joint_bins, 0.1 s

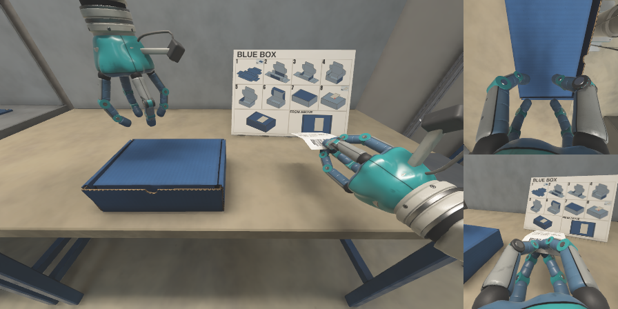R joints 51 53 -107 131 -52 -88 -113, 398 -178 935, 96 26 -6, 14 -70 -70, 0, tips 0 -6 122, 7 0 121, 0 5 123, -6 0 122. L joints 78 50 -73 101 -92 86 -68, 458 175 970, 1 0 -100, -70 -71 0, 50, tips 0 32 123, 31 0 123, 0 -32 123, -32 0 123. Torso joints 479. Base. Head 0 36. Camera 164 0 1088, 81 0 -59, 0 -100 0

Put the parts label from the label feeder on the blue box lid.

128 118 132 126 132 124 122 0 128 128 128 128 128 128 128 128 128 128 128 128 128 128 128 128 128 128 128 102 128 128 128 128 128 128 128 128 128 128 128 128 128 128 128 128 128 128
